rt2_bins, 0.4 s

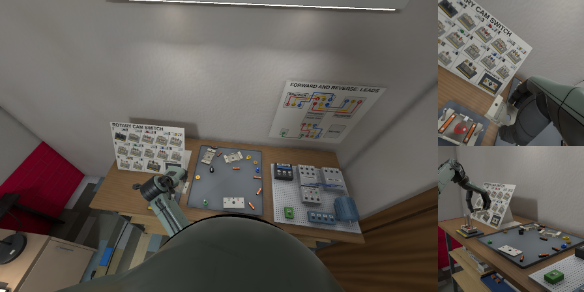R 437 302 146, 1 -1 -100, 100 -3 1, 51, tips 20 22 149, 27 92 150, 5 92 150, -16 86 145. Base. Camera 103 15 953, 60 13 -79, 21 -98 0

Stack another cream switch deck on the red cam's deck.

0 112 161 126 127 129 142 174 128 128 128 128 128 128 128 128 128 128 128 128 128 128 128
